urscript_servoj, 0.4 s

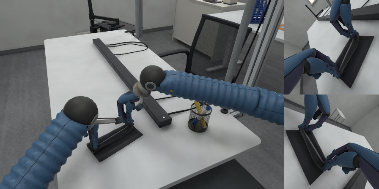R joints 86 27 -73 83 -113 66 -162, 892 -30 43, -5 -3 -100, 80 59 -6, 0, tips 18 32 144, 26 46 144, 6 38 140, -9 36 57. L joints 74 34 -58 98 46 -84 44, 842 127 44, -5 0 -100, -99 13 5, 1, tips 13 -28 144, 20 -44 143, 6 -43 141, -9 -36 57. Torso joints 220. Camera 339 182 589, 74 -36 -57, -44 -90 0
servoj([1.5066, 0.4757, -1.2790, 1.4551, -1.9772, 1.1567, -2.8240]) # right
rq_move(255) # right
set_thumb([0.018, 0.032, 0.144]) # right
set_index([0.026, 0.046, 0.144]) # right
set_middle([0.006, 0.038, 0.140]) # right
set_ring([-0.009, 0.036, 0.057]) # right
servoj([1.2923, 0.5862, -1.0116, 1.7067, 0.8018, -1.4732, 0.7752]) # left
rq_move(253) # left
set_thumb([0.013, -0.028, 0.144]) # left
set_index([0.020, -0.044, 0.143]) # left
set_middle([0.006, -0.043, 0.141]) # left
set_ring([-0.009, -0.036, 0.057]) # left
set_torso([0.220])

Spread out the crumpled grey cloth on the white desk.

servoj([1.5071, 0.4784, -1.2779, 1.4490, -1.9732, 1.1550, -2.8343]) # right
set_thumb([0.017, 0.060, 0.140]) # right
set_index([0.020, 0.030, 0.136]) # right
set_middle([0.005, 0.029, 0.135]) # right
servoj([1.2931, 0.5797, -1.0130, 1.7063, 0.7978, -1.4767, 0.7797]) # left
rq_move(255) # left
set_thumb([0.017, -0.056, 0.141]) # left
set_index([0.018, -0.028, 0.135]) # left
set_middle([0.005, -0.033, 0.135]) # left
